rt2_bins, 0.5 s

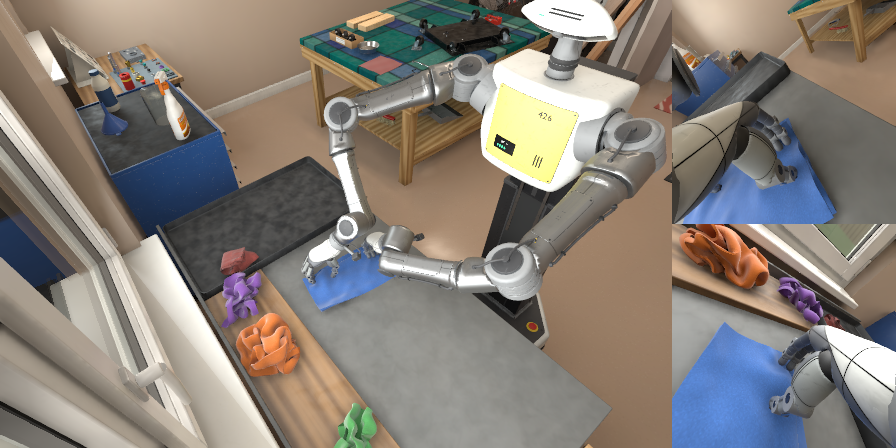R 664 -246 18, 1 -1 -100, 89 -46 1, 50, tips 13 18 134, 25 84 135, 7 84 135, -11 84 131. L 466 -188 19, 0 -2 -100, 10 99 -2, 33, tips 14 -26 135, 25 -76 135, 7 -75 135, -12 -76 131. Base. Camera 1027 448 1061, -37 -59 -72, -81 59 -7

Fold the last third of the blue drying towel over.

0 130 127 128 128 128 128 30 125 111 128 127 147 127 127 146 128 128 141 128 127 125 128 128 128 128 81 125 146 127 128 110 126 128 115 128 128 115 128 128 128 128
